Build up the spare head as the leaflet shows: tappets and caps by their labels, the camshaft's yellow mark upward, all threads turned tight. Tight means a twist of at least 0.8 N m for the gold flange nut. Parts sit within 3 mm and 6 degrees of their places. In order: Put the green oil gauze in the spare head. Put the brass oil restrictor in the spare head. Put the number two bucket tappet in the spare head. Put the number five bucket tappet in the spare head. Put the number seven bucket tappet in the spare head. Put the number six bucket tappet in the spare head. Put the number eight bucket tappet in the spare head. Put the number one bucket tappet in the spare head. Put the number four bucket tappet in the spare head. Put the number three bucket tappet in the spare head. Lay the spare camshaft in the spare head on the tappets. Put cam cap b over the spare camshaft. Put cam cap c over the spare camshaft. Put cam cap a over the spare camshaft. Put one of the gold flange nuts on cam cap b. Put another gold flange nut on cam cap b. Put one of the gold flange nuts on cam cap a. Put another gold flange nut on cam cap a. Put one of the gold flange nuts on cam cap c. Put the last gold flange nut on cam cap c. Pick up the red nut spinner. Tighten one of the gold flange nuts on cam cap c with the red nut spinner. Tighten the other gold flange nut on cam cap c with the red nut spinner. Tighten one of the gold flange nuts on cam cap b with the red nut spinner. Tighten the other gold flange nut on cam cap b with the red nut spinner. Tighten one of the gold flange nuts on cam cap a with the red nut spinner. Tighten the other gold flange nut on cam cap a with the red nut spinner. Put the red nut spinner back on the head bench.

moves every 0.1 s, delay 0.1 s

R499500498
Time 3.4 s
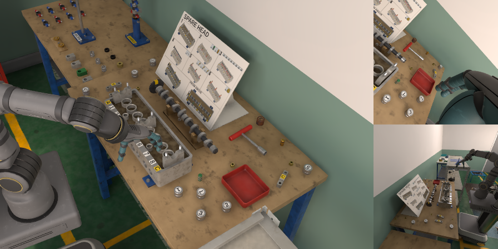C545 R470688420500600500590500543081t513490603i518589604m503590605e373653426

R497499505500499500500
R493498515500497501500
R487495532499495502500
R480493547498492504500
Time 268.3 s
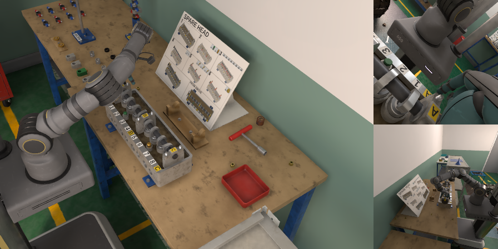C545 R442734537500600500416500446059t513491604i512588604m505537558e440686479

Ri500501500m500499504
Rt500499500
hold
hold
hold
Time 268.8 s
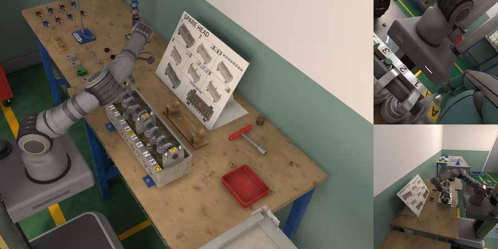C545 R442734537500600500416500446061t512489603i512589604m505536563e440686479

hold
R500499500
R500494500
R500488500
R500483499
R500481499
R500485499
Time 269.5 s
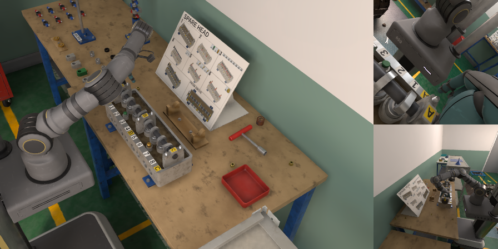C545 R442731537500600500416500446061t512489603i512589604m505536563e439685479

hold
hold
R501498500
hold
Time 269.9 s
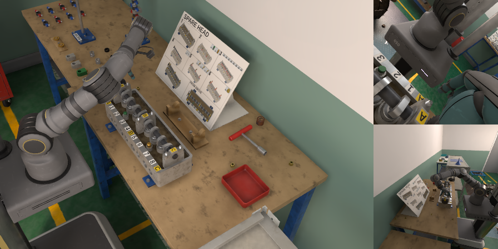C545 R442728537500600500416500446061t512489603i512589604m505536563e439684479

hold
R500496500500506500500t500503501i500499500
R501492501500513500500t500509501i500493501
R502487504500524500500t500513501i500489501
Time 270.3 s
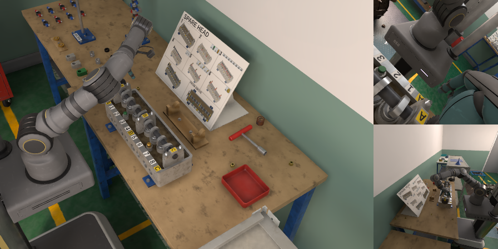C545 R442727537500600500414500448059t513491604i512588604m505536563e438683479

R503485509500532500500t500512500i500486501
R504487515500538500500t500511500i500486501
R505492520500541500500t500501500i500497500
R506499523501543500500t501509500i501491500m500500499
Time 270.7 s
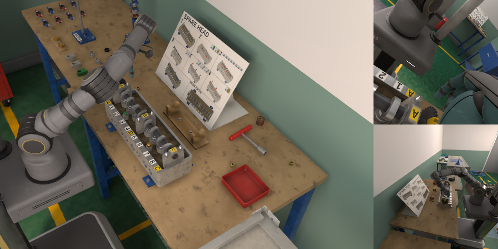C545 R442723540500600500403500474039t513504604i512574605m505536563e438682477

R506504524501543500500t500505500i500498500m500501500
R506507523501543500500t500506500i500496500m500500499
R506510522501543501500t500513499i501489499m500500498
R506511522501543501500t500501500i500498500m499500500
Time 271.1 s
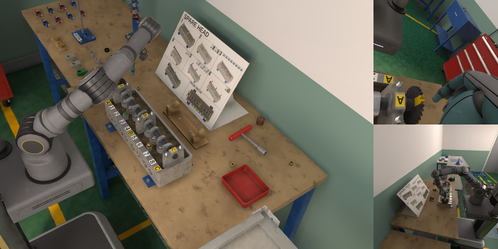C545 R444724547501600500402501520030t513510605i513568606m505537562e437680474

R506513522501543500500t500498500i500502500m500500501e494489484
R506514521500544500500
R505515521500544500500
R504515520501543500500
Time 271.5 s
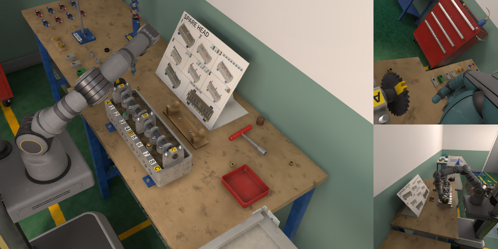C545 R446728555500600500426500567028t513511605i513568605m505536562e434675469

R505516520501543500500
R505517519501543500500
R505517518501543500500
R504518518500543500500
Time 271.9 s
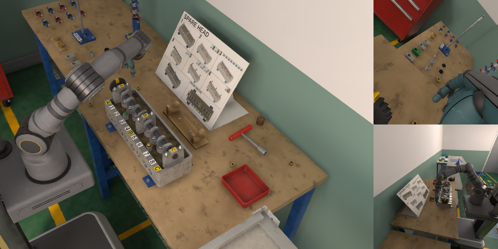C545 R448733560500600500459500591029t513510605i513568605m505536562e430670468

R504519518500543499500
R504520517500543499500
R504519517501543499500
R503519516501543499500
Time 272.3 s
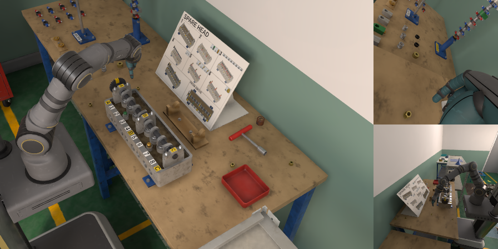C545 R449739566499600499505501600029t513510605i513568605m505536562e421665473

R503519516501543499500
R503519515501543499500
R503519515501543499500
R503520513501543498500
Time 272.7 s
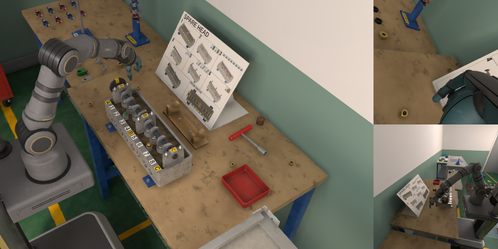C545 R450746571498600499549502587029t513510605i513568605m505536562e410662485

R503521512500543498500
R503521510500543498500
R503521508500541498500
R502521505500533498500
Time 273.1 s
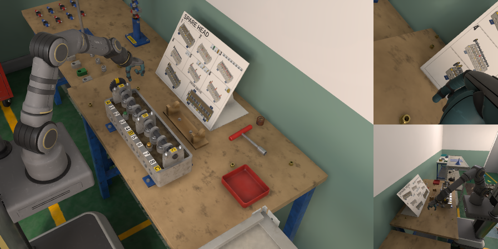C545 R451753575498600500583502556029t513510605i513568605m505536562e400665498

R501519502499524498500
R501513500499514498500
hold
hold
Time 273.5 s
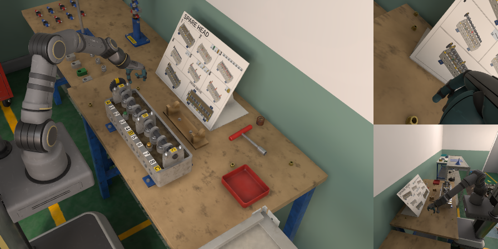C545 R451759577500600500596500527029t513510605i513568605m505536562e395672507

R500501499500501500500
hold
hold
R501509500500502500500t500503500i500497500
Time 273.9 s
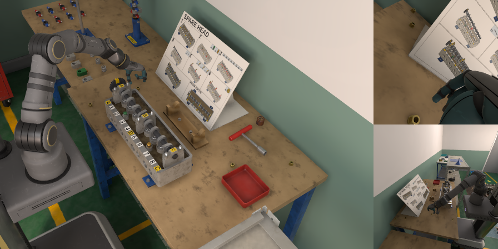C545 R451759576500600500597500525029t513510605i513568605m505536562e395672508

R501517500500504500500t500509500i500492500e502509508
R501523500500505500500t500512500i500488500
R501522499t500502500i500498500
R501515499t501508498i501492498m500500499
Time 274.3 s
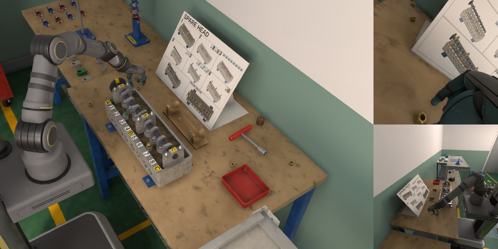C545 R451765577500600500598500521017t513519605i513560606m505536562e395674510

R500508499t500502500i500496500m499500500
Rt500504500
Rt499502501
Rt500505499i500495499m501500500
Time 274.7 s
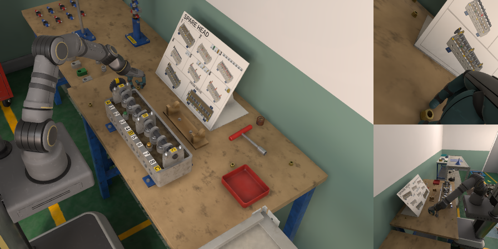C545 R451767577500600500598500520012t513522604i513556606m505536562e396676511

Rt501512497i502487496m501500498
Rt500502500i500497500m501500500
Rt500502501i500498501m500500501
Rt499499500i499501500m500500501
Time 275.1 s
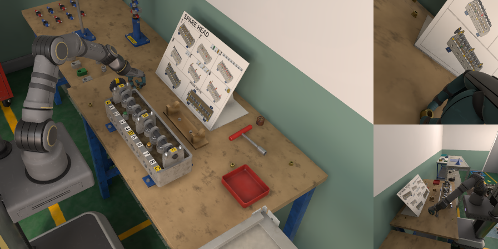C545 R451768576500600500598500520004t513527604i514551605m506536561e395676511

Rt500506498i500494498m500500498
Rt500506498
Ri501495499m500500497
Rm500500497
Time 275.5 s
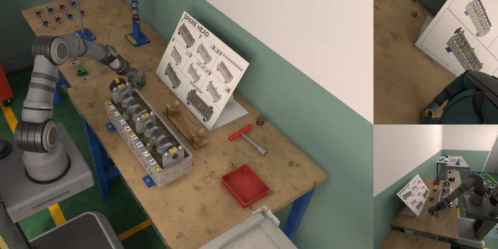C545 R451768576500600500598500520003t513528604i513550605m506536560e395676511

hold
Rm500500497
hold
hold
Rt501508498i501492497m500500498
